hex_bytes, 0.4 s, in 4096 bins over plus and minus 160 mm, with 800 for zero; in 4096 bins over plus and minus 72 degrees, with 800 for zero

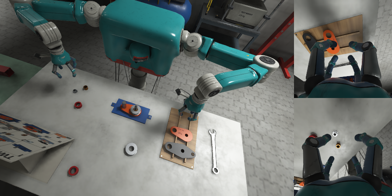R -353 570 523, 0 100 0, 51 0 86, 77, tips 0 -45 123, 45 0 123, 0 45 123, -45 0 123. L 275 569 317, 0 100 0, -24 0 97, 43, tips 0 28 123, 28 0 123, 0 -28 123, -28 0 123. Base. Camera 703, 11 82 56, 99 -13 0

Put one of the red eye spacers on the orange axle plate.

8028087FB80080080063E8008008008008008008008008008008008007FC8087FB800800800A8080080080080080080080080080080080080080281A7BE
